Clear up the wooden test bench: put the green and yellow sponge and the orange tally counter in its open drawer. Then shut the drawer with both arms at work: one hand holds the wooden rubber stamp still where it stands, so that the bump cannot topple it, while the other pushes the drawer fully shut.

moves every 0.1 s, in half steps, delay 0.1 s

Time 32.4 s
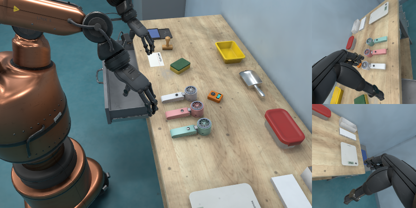C546 R494621375500600500583500444081t513490603i518589604m503589605r489590602e397561382 L487645474500600500417500556080t513510603i518411604m503411605r489410602e415544495

hold
L510500511502502498500
L524500527503504493500
L541502545505504491500
L553502559506506487500
L560504566508508485500
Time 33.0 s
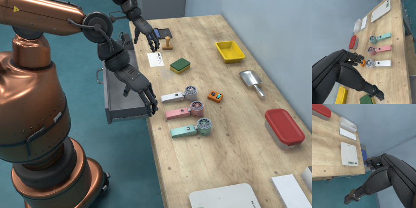C546 R494621375500600500583500444081t513490603i518589604m503589605r489590602e397561382 L494646481505600503419502558080t513510603i518411604m503411605r489410602e418545496

L560504568508508485500
R498498500 L561504570508508485500
L561504574508508485500
L563504574508508485500
L565506571508508485500
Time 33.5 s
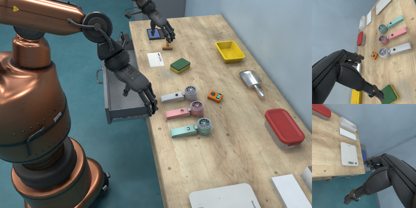C546 R494621375500600500583500444081t513490603i518589604m503589605r489590602e396561382 L511647501519598509425509565080t513510603i518411604m503411605r489410602e429552500

L562508568510508484500
L556506565508506487500e532542528
L546504554506506489500
L534502541505504491500
L522502523503502493500
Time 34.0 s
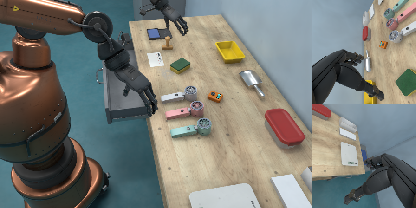C546 R494621375500600500583500444081t513490603i518589604m503589605r489590602e396561382 L528649518532594514431513571080t513510603i518411604m503411605r489410602e440565506

L507500509
hold
hold
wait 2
R500500500 L500500500
R500508500e500510500 L500506500e500508500
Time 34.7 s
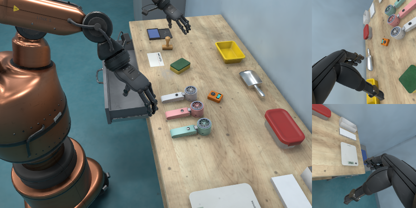C546 R494621375500600500583500444081t513490603i518589604m503589605r489590602e396561382 L529649520533593514431514571080t513510603i518411604m503411605r489410602e440566507

R500520500e500522500 L500518500e500520500
R500532500e500534500 L500532500e500534500
R500542500e500540500 L500544500e500542500
R498552500e500544500 L498552500e502546502
R498550500e500542500 L498550500e502546502
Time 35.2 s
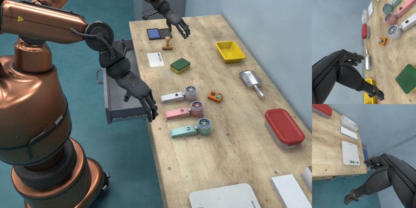C546 R494630375500600500583500444081t513490603i518589604m503589605r489590602e397570382 L529657520533593514431514571080t513510603i518411604m503411605r489410602e441575507

R500542500e500542500 L500544500e500542500
R500538500e500540500 L500540500e500540500
R498536500e500538500 L500536500e498538500
R498538500e500538500 L498536500e498538500
R498538500e500540500 L498538500e500538498
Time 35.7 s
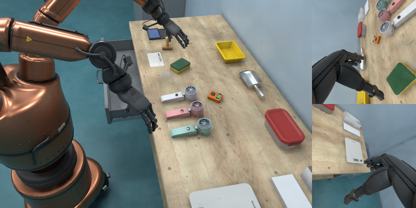C546 R494641375500600500583500444081t513490603i518589604m503589605r489590602e397581382 L529669520533593514431514571080t513510603i518411604m503411605r489410602e441587507

R500538500e500540500 L500538500e500540498
R500540500e500540500 L500540500e500540500
R500540500e500540500 L500540500e500540500
R500538500e500540500 L498540500e500540500
R498536500e500540500 L498536500e498538500
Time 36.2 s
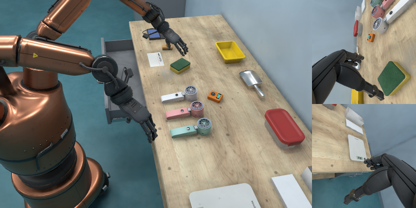C546 R494653375500600500583500444081t513490603i518589604m503589605r489590602e397592382 L529680520533593514431514571080t513510603i518411604m503411605r489410602e441598507

R498532500e498540500 L500530500e496536499
R500522500e498534500 L500522500e495530497
R500510500
hold
hold
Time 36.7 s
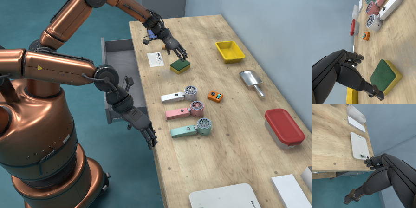C546 R494659375500600500583500444081t513490603i518589604m503589605r489590602e397599382 L529686520533593514431514571080t513510603i518411604m503411605r489410602e440604507

hold
hold
L507526503
L511552508
L514568512
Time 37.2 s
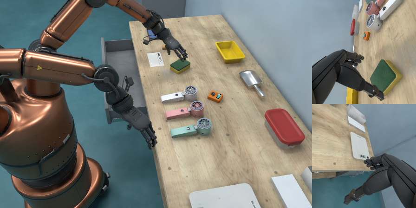C546 R494659375500600500583500444081t513490603i518589604m503589605r489590602e397598382 L530690520533593514431514571080t513510603i518411604m503411605r489410602e443607508

L514566510
L510552503
L506534499
L502516500
hold
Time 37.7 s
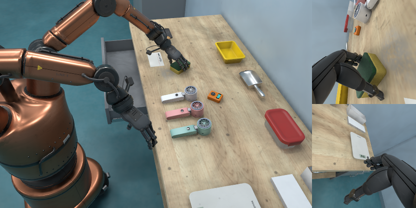C546 R494659375500600500583500444081t513490603i518589604m503589605r489590602e397598382 L533704522533593514431514571080t513510603i518411604m503411605r489410602e448616511

hold
L498498500t500495501i500505501m500506500r500506500
L498496500t500489501i500512501m500512500r500512500
L498494500t500489501i500514501m500512500r500512500
L498494500t500488500i500512500m500512500r500512500
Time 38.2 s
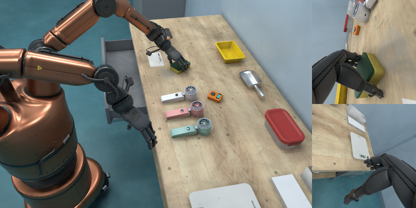C546 R494659375500600500583500444081t513490603i518589604m503589605r489590602e397598382 L532704522533593514431514571071t513503605i518419605m503419605r489419602e447615511

L498494500t500489500i500511500m500512500r500512500
L496490499t500488500i500512500m500512500r500512500
L489470495t500487500i500511500m500511500r500511500
L483450494t500483499i500507499m500503499r500505500
L481446493t502467493i500515497m500507498r500504500
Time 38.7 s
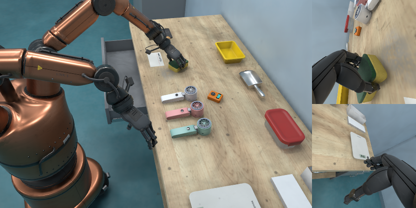C546 R494659375500600500583500444081t513490603i518589604m503589605r489590602e397598382 L531700521533593514431514571049t513494605i518433606m503433606r489433602e446613510

L483454494t503456485i499523494m500512496r500504500
L490474497t503460484i499524493m500514496r500507500
Lt502469486i500521494m500514497r500509500
L500498500t501481493i501516496m500511499r500510499
Lt499488497i501512498m501508500r500509499
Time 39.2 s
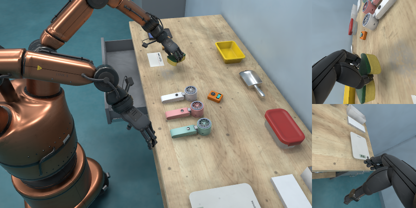C546 R494659375500600500583500444081t513490603i518589604m503589605r489590602e397598382 L528691520533593514431514571016t515470601i516442604m503441604r489438603e442605508

Lt498493499i500509499m501506500r501509499
L485498496500504498500t498494499i500508499r501508499
L460498492500512498500t498494499i500507499m500505499r501503499
L434500487500520500500t498493499i500506499r500503499
L415502482500526500500t498493498i500505499m500503499
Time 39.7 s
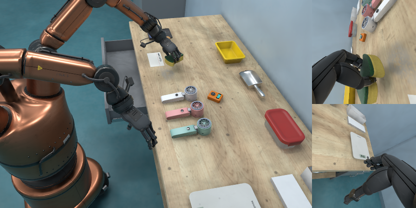C546 R494659375500600500583500444081t513490603i518589604m503589605r489590602e397598382 L522691519535593512436514575025t515481605i518443605m504443606r490444603e438602509

L404502480500528500500t498493498i500504499r500502499
L400500480500530500500
L398500480500532502500t499491499i500503499
L398500480500532502500t499491499r500501500
L398500480498530502500t499491499m500503499
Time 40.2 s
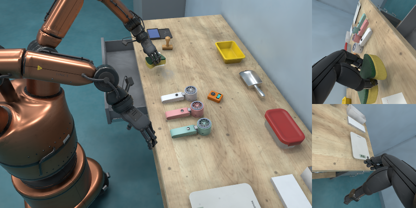C546 R494659375500600500583500444081t513490603i518589604m503589605r489590602e397598382 L499691514537593504456514589031t514486605i518442606m504443606r489443602e429595509

L400500478498530502500
L402502478500532500500t499491499
L402510478500534500500
L412526480500534502500e490502512
L429546484500536502500
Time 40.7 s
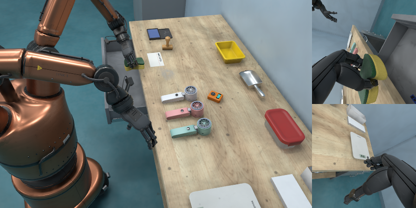C546 R494659375500600500583500444081t513490603i518589604m503589605r489590602e397598382 L469692507537593492486514598033t514487605i518441606m503442606r489442603e421590508

L450568489498536502500
L473588496498534502500
L488600500500532500500
L496604501502532500500
L500602500500528500500
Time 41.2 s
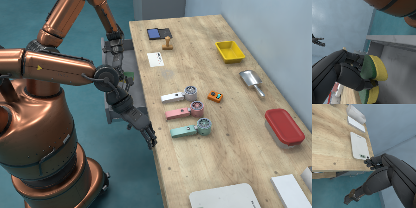C546 R494659375500600500583500444081t513490603i518589604m503589605r489590602e397598382 L460715505532593480518514597033t514487605i518441606m503442606r489442603e434607519

L500600500500522500500
L500588500502514500500e530578524
L500566500502506500500
L500546500
L500532500
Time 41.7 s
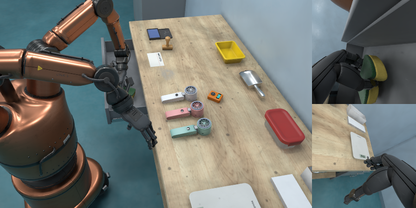C546 R494659375500600500583500444081t513490603i518589604m503589605r489590602e396599382 L460738505528593476532514594033t514487605i518441606m503442606r489442603e442626524

L500522500
hold
hold
hold
hold
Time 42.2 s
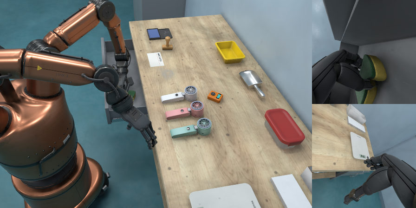C546 R494659375500600500583500444081t513490603i518589604m503589605r489590602e397599382 L460741505529593476532514594033t514487605i518441605m503442606r489442603e442629525

L500496500t499493500i500501501m500501500r500499500
L500492500t499503501i500490502m500489501r500489501
L498492500t499514500i500480501m500480501r500479500
L498488500t499516499i500478498m500478499r501477499
L498466500t499514498i500482497m500481497r501481498
L498440500t500508498i500491498m500490498r500490498
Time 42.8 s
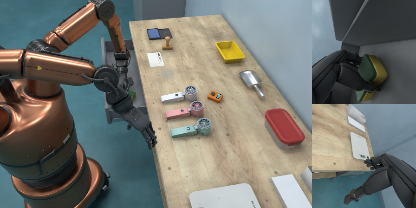C546 R494659375500600500583500444081t513490603i518589604m503589605r489590602e397599382 L460739505529593476532514594071t513503605i518419606m503420606r489419603e442625524

L500416498t500502499i500498499m500497499r500497499
L502398498t500499500r500501500
L500390500i500501500
L498390502
L498392502
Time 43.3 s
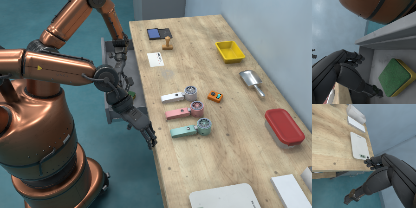C546 R494659375500600500583500444081t513490603i518589604m503589605r489590602e397599382 L460713505529593477532513594080t512507604i518414605m503414605r490414602e433603515

L498394500
L500394500
L506396497
L527408492498494502500
L552428482498486502500
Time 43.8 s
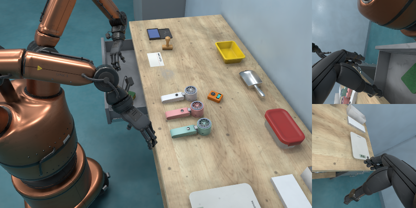C546 R494659375500600500583500444081t513490603i518589604m503589605r489590602e397599382 L461685505529593477531514594079t512506604i518415605m503414605r490414602e420588505

L577460471500476502500
L590486465500466502500
L598502464500464502500
L600508463500464502500
L601510461500464502500e529516504
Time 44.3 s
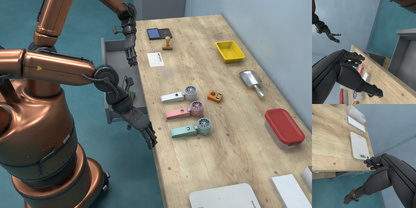C546 R494659375500600500583500444081t513490603i518589604m503589605r489590602e397599382 L483678496531594485505514599079t512506604i518415605m503414605r490414602e423588502

L601510461500462502500
L600510463500462502500
L599510459500464502500
L599512461502464502500
L600512463502464502500
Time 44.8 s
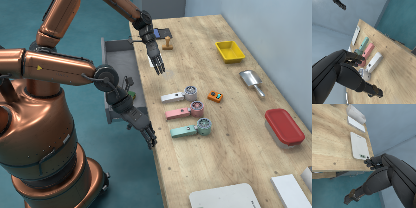C546 R494659375500600500583500444081t513490603i518589604m503589605r489590602e397598382 L508680487531595495474514596079t512506604i518415605m503414605r490414602e431593502

L602510463502464502500
L604512463502462502500
L602514463502462500500
L602514465502464502500
L602512465500464502500
